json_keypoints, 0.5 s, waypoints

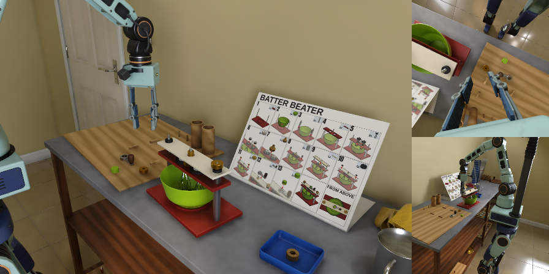R 460 -71 202, -1 0 -100, -60 80 1, 46. Base. Camera -59 -905 559, 63 67 -39, 73 -68 0
{"arm": {"points": [460.6, -71.0, 322.1, 479.5, -97.3, 201.9, 439.9, -44.4, 202.3]}, "base": [0.0, 0.0, 0.000]}

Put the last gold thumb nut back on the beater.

{"arm": {"points": [460.3, -42.0, 161.5, 488.6, -58.3, 41.4, 432.1, -24.1, 41.6]}, "base": [-0.1, -0.2, 0.000]}
